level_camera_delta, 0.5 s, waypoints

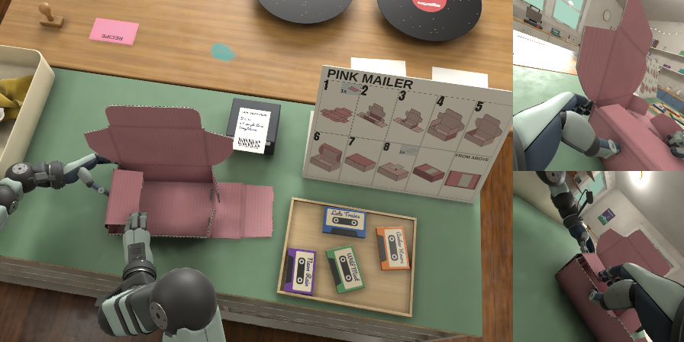R -257 1039 269, -8 91 41, -17 -42 89, 37, tips 15 41 102, 18 90 104, 3 90 105, -11 90 102. L -325 1042 410, 86 29 -42, -42 -7 -91, 70, tips 11 -4 105, 16 -88 105, 4 -86 107, -11 -90 102. Base. Camera 1100, 1 92 38, 100 -1 0

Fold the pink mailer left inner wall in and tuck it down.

R496499509501500501498t501501497i500500500m500500500r500500500 L502501487500500500503t504504499i500501500m499499499r500500500 B500500500
